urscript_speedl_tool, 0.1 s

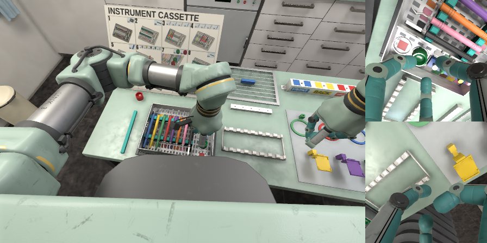R 364 430 209, 0 100 0, 21 0 -98, 10, tips 0 0 147, 17 10 108, -17 9 108. L 63 490 243, 0 100 0, -77 0 64, 32, tips 0 24 147, 21 -12 147, -21 -12 147. Base. Head 2 59. Camera 554, 0 86 51, 100 0 0

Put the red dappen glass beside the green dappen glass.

speedl(in_tool([0.000, 0.000, 0.000, 0.00, 0.00, 0.00]), a=5) # right
rq_move(237) # right
set_thumb([0.000, 0.000, 0.000]) # right
set_index([0.000, 0.000, 0.000]) # right
set_middle([0.000, 0.000, 0.000]) # right
speedl(in_tool([0.003, 0.163, 0.002, 0.00, 0.00, 0.00]), a=5) # left
rq_move(196) # left
set_thumb([0.000, 0.000, 0.000]) # left
set_index([0.000, 0.000, 0.000]) # left
set_middle([0.000, 0.000, 0.000]) # left
set_base([0.000, 0.000, 0.00])
set_head([0.00, 0.00])
